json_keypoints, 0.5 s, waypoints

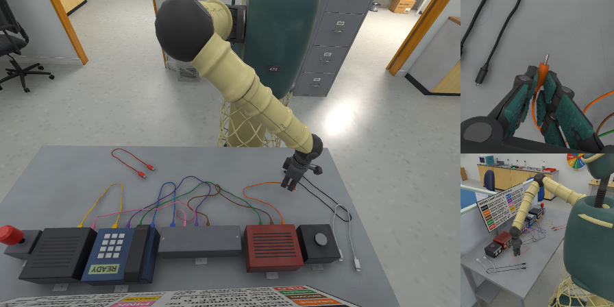R 588 63 882, -1 0 -100, 84 -54 -1, 11. Base. Camera 1024 -234 1593, -64 7 -77, 3 100 6
{"arm": {"points": [588.6, 62.7, 1001.5, 574.7, 71.4, 881.6, 600.8, 54.5, 881.4]}, "base": [0.0, 0.0, 0.000]}

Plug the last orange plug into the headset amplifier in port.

{"arm": {"points": [650.5, 86.2, 998.2, 647.0, 95.9, 878.2, 654.8, 77.5, 878.2]}}
